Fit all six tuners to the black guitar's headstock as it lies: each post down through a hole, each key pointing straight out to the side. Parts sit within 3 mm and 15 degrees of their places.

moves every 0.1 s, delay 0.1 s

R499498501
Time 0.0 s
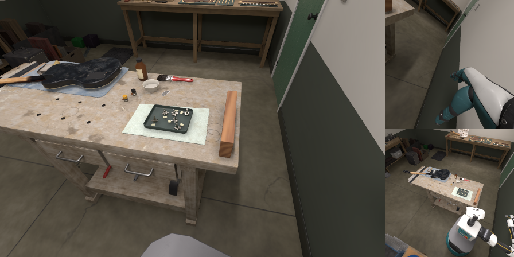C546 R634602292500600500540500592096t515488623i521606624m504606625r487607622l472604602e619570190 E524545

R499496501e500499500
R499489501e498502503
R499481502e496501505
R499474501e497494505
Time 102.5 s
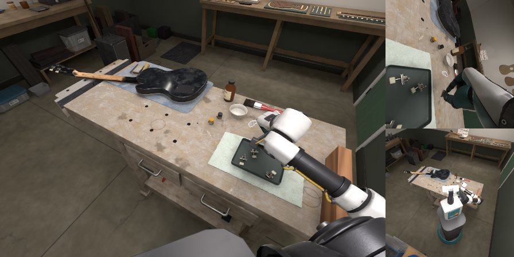C548 R572629359540591514467500594000t515538624i516557625m507545565r490542558l478541553e606599265 E482548

R498499501
hold
hold
B501501500
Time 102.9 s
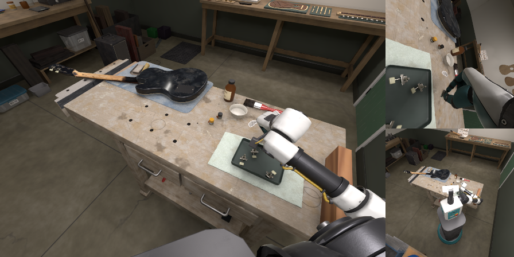C548 R572629359540591514467500594000t515538624i516557625m507545565r490542558l478541553e605600265 E482548

B503503501
B507506501
B512509501
B515512502
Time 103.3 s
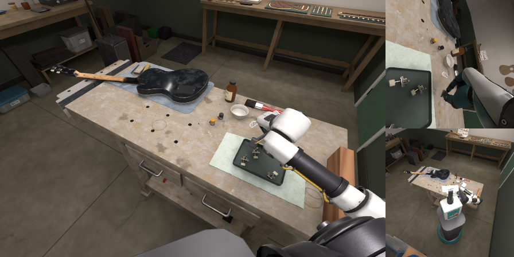C548 R571629359539591514467499594000t515538624i516557625m507545565r490542558l478541553e604601266 E482548

B519516503
B523519504
B526522504
B529524504
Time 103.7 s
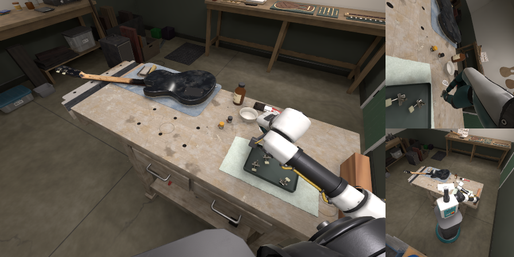C548 R571629359540591514467499594000t515538624i516557625m507545565r490542558l478541553e604601265 E482548

B533527505
B536530506
B539532506
B541534506
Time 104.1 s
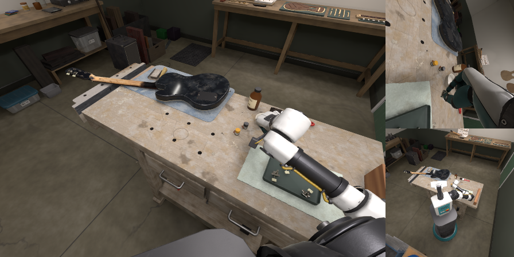C548 R571629359540591514467500594000t515538624i516557625m507545565r490542558l478541553e604601265 E482548

B543536507
B545537507
B547539507
B549541507
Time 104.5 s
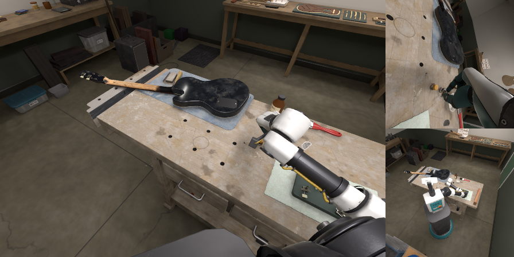C548 R571629359540591514467500594000t515538624i516557625m507545565r490542558l478541553e608601263 E482548

R497499501 B551542508
B552544508
B553544508
B554544508
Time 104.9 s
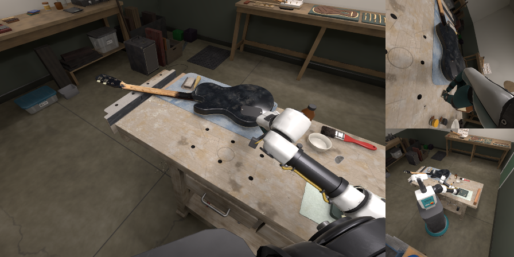C548 R571629359540591514467500594000t515538624i516557625m507545565r490542558l478541553e604601265 E482548

B553544508
B554545508
B553544508
B552544508
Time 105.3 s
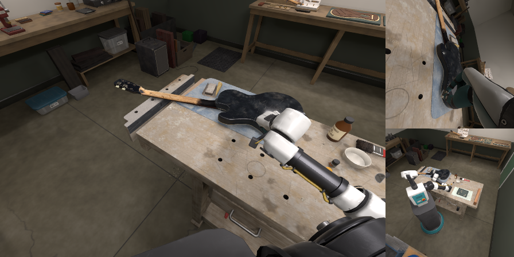C548 R572629359540591514467500594000t515538624i516557625m507545565r490542558l478541553e605601265 E482548

B552544508
B550542508
B549540508
B548540507
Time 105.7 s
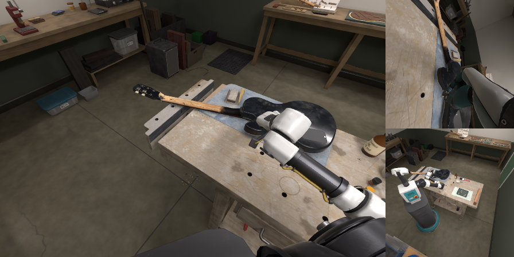C548 R572629359540591514467500594000t515538624i516557625m507545565r490542558l478541553e605601265 E482548

B546538507
B543536507
B541534506
B538532506
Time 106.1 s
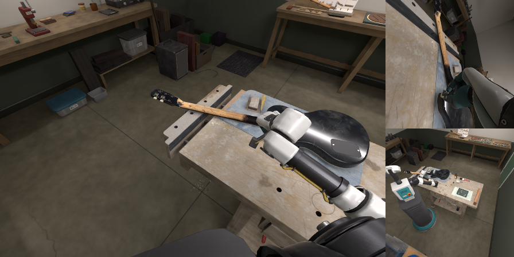C548 R572630359540591514467500594000t515538624i516557625m507545565r490542558l478541553e606600264 E482548

B536530506
B533527505
B530525504
B527522504
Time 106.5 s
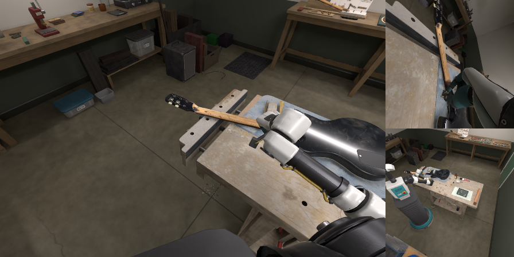C548 R572630359540591514467500594000t515538624i516557625m507545565r490542558l478541553e605600264 E482548

B523519504
B519516503
B516513502
B512509502
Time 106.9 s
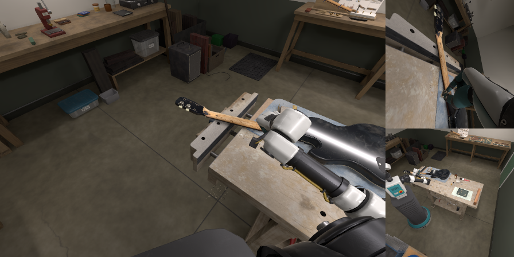C548 R572630359540591514467500594000t515538624i516557625m507545565r490542558l478541553e607600264 E482548

B508506501
B504504500
hold
hold
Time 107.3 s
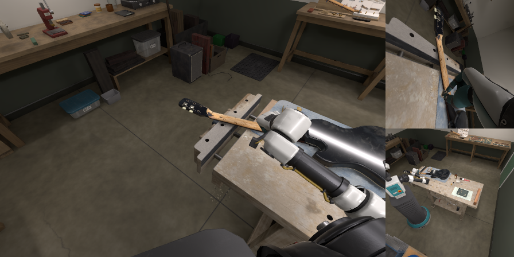C548 R572630359540591514467500594000t515538624i516557625m507545565r490542558l478541553e606600264 E482548

hold
hold
hold
hold
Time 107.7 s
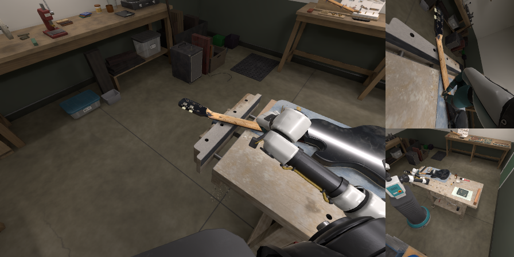C548 R572629359540591514467500594000t515538624i516557625m507545565r490542558l478541553e605601265 E482548

R496503500502500495500
R495507499504500490500
R493512498504500487500
R491520498505500485500
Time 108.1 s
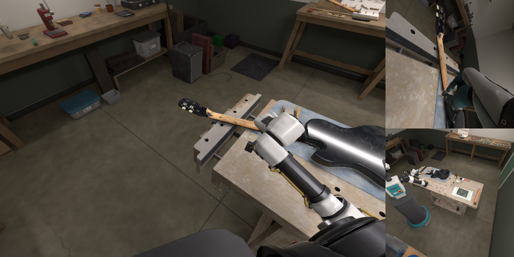C548 R571631359547587517467499594000t515538624i516557625m507545565r490542558l478541553e595611263 E482548

R489530498505500484500t500506498i501495499l500500499
R488535498506500483500
R489538497506500483500
R491541497506500483500
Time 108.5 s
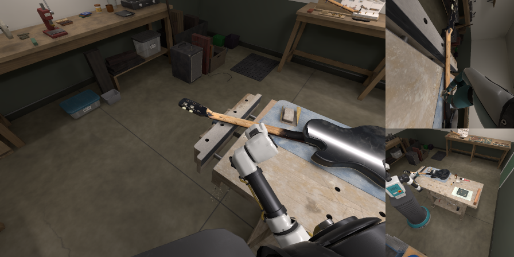C548 R568643359565573523467499594000t515539624i516557625m507545565r490542557l478541552e569629255 E482548

R493537498505499486500i501493498
R494529499503499490500
R497520499
R498515499501500498500t501506498i501494498
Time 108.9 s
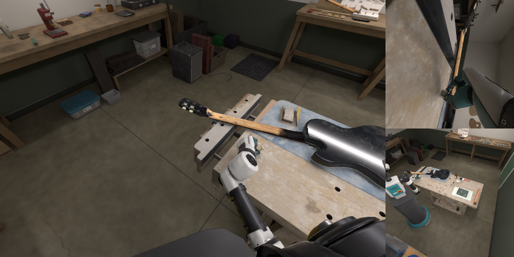C548 R566658358576559527466501594000t515538624i516557625m507545565r490542557l478541552e555633247 E482548

R499508499t500503499i500497499
R499503500t500495501i499505501m500500502r500500502l500500502
Rt501489501i499511501r500499504
Rt501487501i498511501m500499506r500499504l500500503
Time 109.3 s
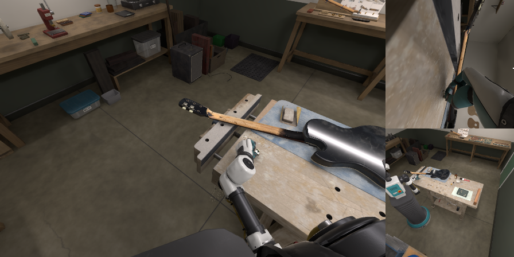C548 R566661358577558527466500594000t515536624i516558625m507545566r490542559l478541553e554633246 E482548

Ri499506501r500499505l500500503
Rt500497500m500501503r500499504l501498504
R500494500500500502500t500494501i500506500m500500502
R500487500499500504500t500495500m500500502r500500502l501499503
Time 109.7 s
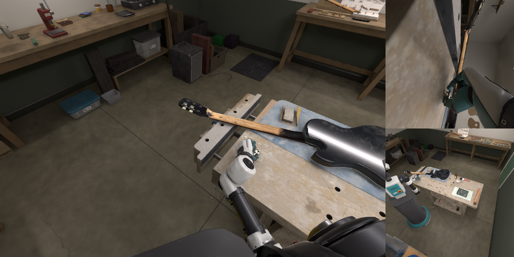C548 R566660358576559527466500594011t515528624i515565626m507545571r490540564l478540557e554633246 E482548

R503483501497500509500
R505483502494500516500t500498500m499500502
R506485503492500522500
R507486504490500526500m500499501
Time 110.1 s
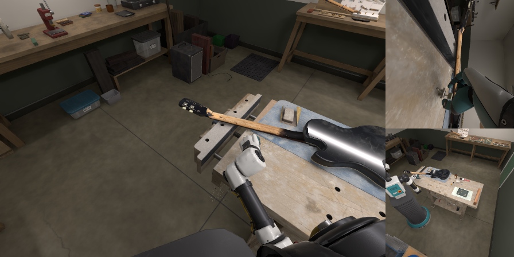C548 R568655359565572524466499594019t515523624i515570626m506544573r490540566l479539559e561632249 E482548

R508487504490500528500
R509490503490500528500
R509492503490499527500
R510494503490499527500
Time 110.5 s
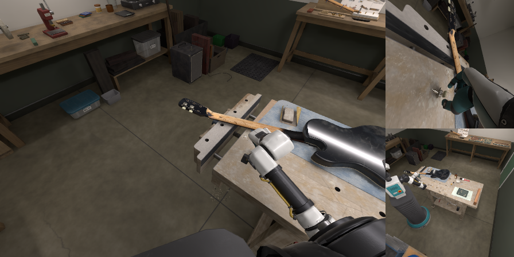C548 R570652360529595511466500594019t515523625i515570626m506543574r490540566l479539559e595613258 E482548

R510496503490500527500
R510498503490501526500
R510499504491501525500
R510500504492501523500
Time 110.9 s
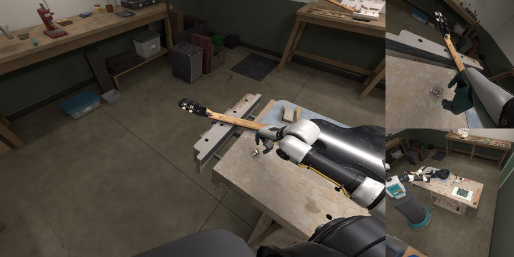C548 R572651360498600499466501594019t515523625i515570626m506543574r490540566l479539559e611591264 E482548

R509501505493501521500
R508502504493501520500
R508503503492500522500
R509504503491500525500
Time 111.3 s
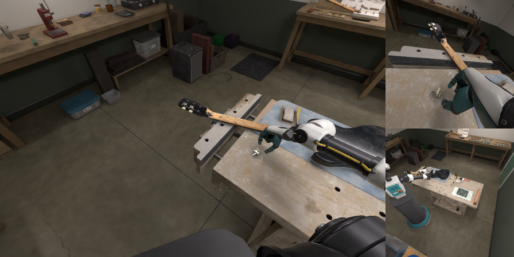C548 R576652362469594488467501594019t515523625i515570626m506543574r490540566l479539559e615580270 E482548

R506505503491500527500
R504506502491500525500
R502506501492500522500
R500504500494500518500
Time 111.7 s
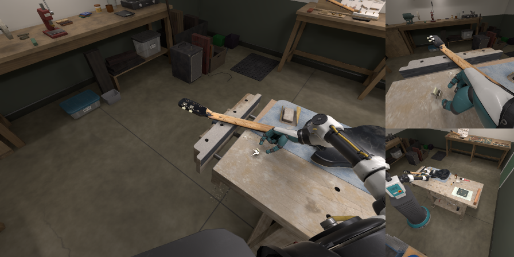C548 R578655363435573477467500594019t515523625i515570626m506543574r490540566l479539559e605593277 E482548

R499502499496500512500
hold
hold
hold
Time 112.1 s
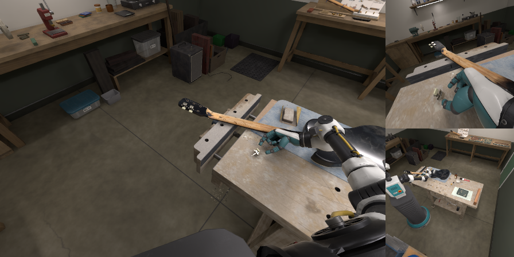C548 R578655362428564474466500594019t515523625i515570626m506543574r490540566l479539559e601596281 E482548

hold
hold
R499498499
R499497498
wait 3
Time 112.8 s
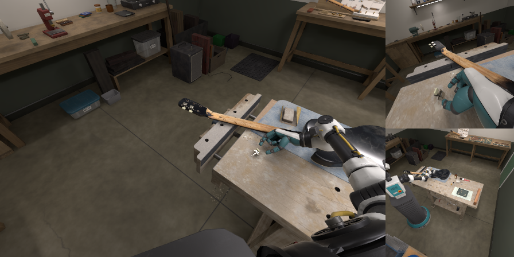C548 R578655362428564474466500594019t515523625i515570626m506543574r490540566l479539559e602596280 E482548

R495502500500496500500
R491506500500493500500
R487508498
R488508495
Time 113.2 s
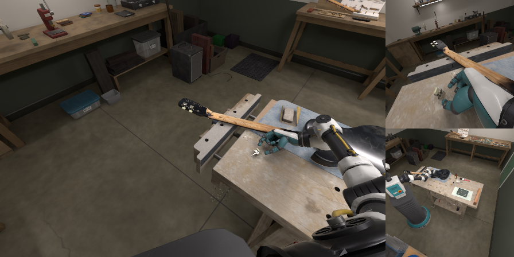C548 R576657362429564470461500592019t515523625i515570626m506543574r490540566l479539559e598599284 E482548

R490506494
R493504495
R495502497
R497501498
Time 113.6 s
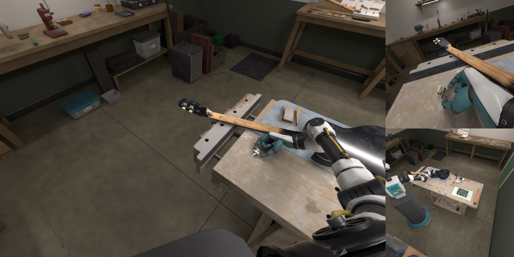C548 R573660361430564470461500592019t515523625i515570626m506543574r490540566l479539559e598600282 E482548

hold
Rt500506500i500494500
hold
Rt500505500i500494500
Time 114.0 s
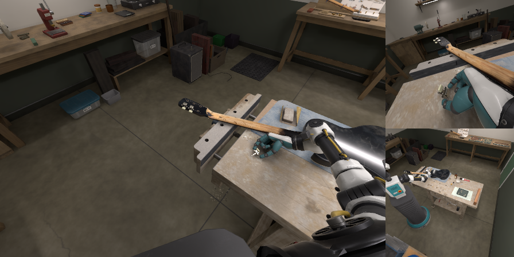C548 R572661360430564470461500592017t515524625i515569626m506543574r490540566l479539559e598600282 E482548

Rt500505500i500494500
Rt500504500i500494500
Rt500502500i500497500
Rt500506498i501492497
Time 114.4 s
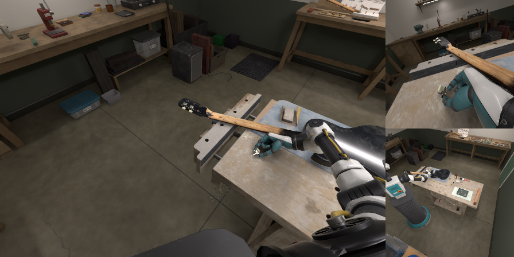C548 R572661360430564470461500592008t515530625i515563626m506543574r490540566l479539559e598600282 E482548

Rt501512496i502487495m500500497r500500497l500500497
Rt501513496
R498498499t502514496m500500497r500500497l501500497
Rt501511497i501491497m500500497r500500497l501501498
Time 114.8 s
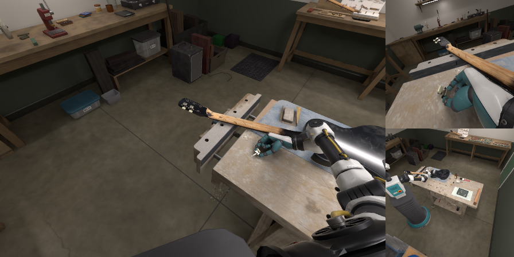C548 R572661360430564470461500592007t515530624i515561625m507543571r490540563l479539556e598600282 E482548

Rt501509498i501492498m500500497l501501498
Rm500500497r500500497l500500498
Rm500500497r500501497l500500498
R499492499m500500497l500500498
R498481500
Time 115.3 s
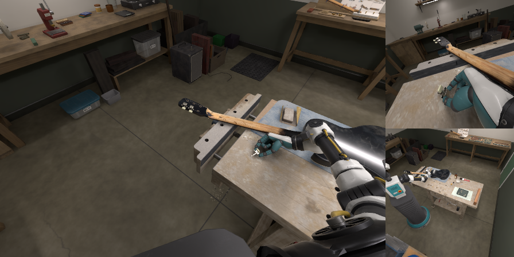C548 R572660360430564470461500592007t515530624i515562626m507544566r490541559l479540553e598600281 E482548

R493469504501499499500m500501498r500501498l500501499
R487460509502499498500
R479458516506497496500
R473462521511494493500
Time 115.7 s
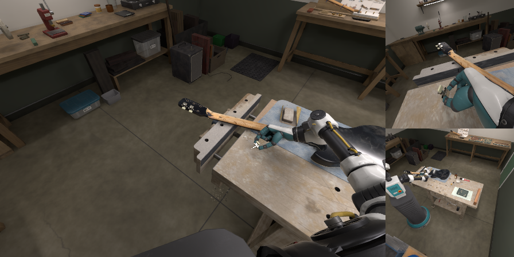C548 R568646364432568471459498591008t515530624i515562626m507545565r490542557l478541552e603594280 E482548

R465467527516492489500
R457470532519491487500
R453473536520491486500
R450476539521491486500i501491497m500500499r500501499
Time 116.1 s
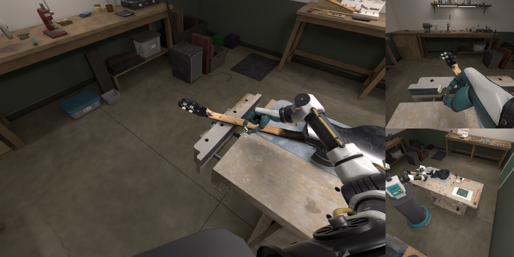C548 R552635378448584482446484583008t515530624i515562626m507545565r490542557l478541552e595600287 E482548

R450482539520491486500t501511497i502489497l500501499
R448486538520491486500t501513496i502487496m500500499
R447490538520491486500t502515496i503486496
R447492539521491485500t502516495i503484495m500500499
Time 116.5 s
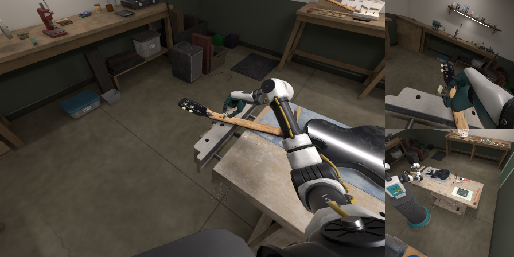C548 R533629394467594502432475569007t515531624i516561626m507545564r490543556l478542551e570608301 E482548

R449494538522490484500t502518495i503482494
R454496534523490484500
R461498528523490484500t502518494
R471500520522490485500
